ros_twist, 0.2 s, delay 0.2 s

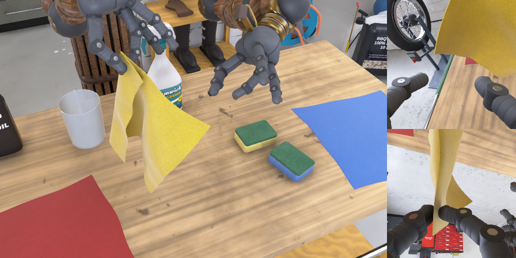R 736 -85 347, 55 18 -82, -39 92 -6, 1, tips 0 -25 145, 23 77 145, 0 -6 143, -23 78 145. L 798 71 277, 43 -82 -37, -86 -26 -44, 49, tips 0 34 145, 23 -102 129, 0 -32 146, -23 -102 129. Camera 1283 -208 706, -66 29 -69, 40 92 0

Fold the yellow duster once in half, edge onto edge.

right_twist: {linear: {x: 0.000, y: 0.000, z: 0.000}, angular: {x: 0.00, y: 0.00, z: 0.00}}
right_gripper: {position: 0.000}
right_thumb: {thumb_x: 0.000, thumb_y: 0.000, thumb_z: 0.000}
right_index: {index_x: 0.000, index_y: 0.000, index_z: 0.000}
right_middle: {middle_x: 0.000, middle_y: 0.000, middle_z: 0.000}
right_ring: {ring_x: 0.000, ring_y: 0.000, ring_z: 0.000}
left_twist: {linear: {x: 0.101, y: -0.071, z: -0.021}, angular: {x: -0.04, y: 0.12, z: 0.02}}
left_gripper: {position: 0.038}
left_thumb: {thumb_x: 0.000, thumb_y: 0.000, thumb_z: 0.000}
left_index: {index_x: 0.000, index_y: -0.005, index_z: 0.000}
left_middle: {middle_x: 0.000, middle_y: 0.007, middle_z: 0.000}
left_ring: {ring_x: 0.000, ring_y: -0.005, ring_z: 0.000}
